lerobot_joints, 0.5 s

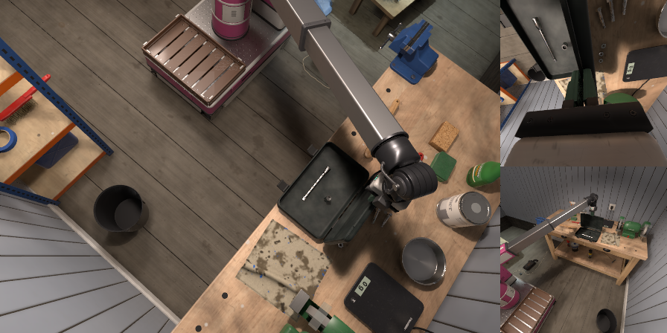R joints -58 107 378 396 1 -106 58, 613 1066 241, 0 2 -100, 0 100 2, 5. Camera 1004 840 1081, -26 -10 -96, -64 76 9
{"j1.pos": -57.5, "j2.pos": 107.1, "j3.pos": 378.0, "j4.pos": 395.7, "j5.pos": 0.9, "j6.pos": -106.1, "j7.pos": 57.9, "grip.pos": 5}

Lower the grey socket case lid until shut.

{"j1.pos": -56.0, "j2.pos": 107.6, "j3.pos": 352.3, "j4.pos": 369.9, "j5.pos": 6.2, "j6.pos": -98.9, "j7.pos": 57.7, "grip.pos": 0}
